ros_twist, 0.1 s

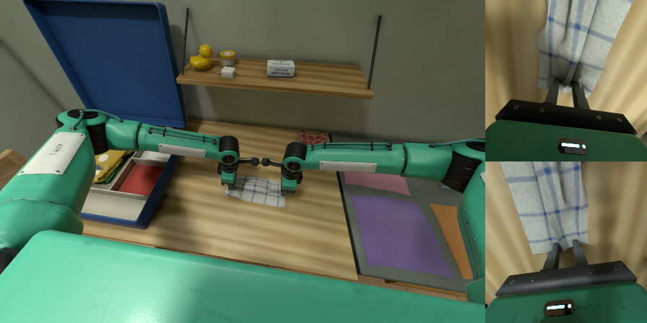R 506 -97 15, 0 0 -100, 100 -1 0, 26. L 502 114 14, 0 -1 -100, -100 0 0, 26. Base. Head 9 52. Camera 130 11 648, 61 9 -79, 15 -99 0

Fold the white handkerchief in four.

right_twist: {linear: {x: 0.000, y: 0.000, z: 0.000}, angular: {x: 0.00, y: 0.00, z: 0.00}}
right_gripper: {position: 0.030}
left_twist: {linear: {x: 0.007, y: 0.002, z: -0.001}, angular: {x: 0.00, y: 0.00, z: 0.00}}
left_gripper: {position: 0.030}
cmd_vel: {linear: {x: 0.000, y: 0.000}, angular: {z: 0.00}}
head: {pan: 0.00, tilt: 0.00}
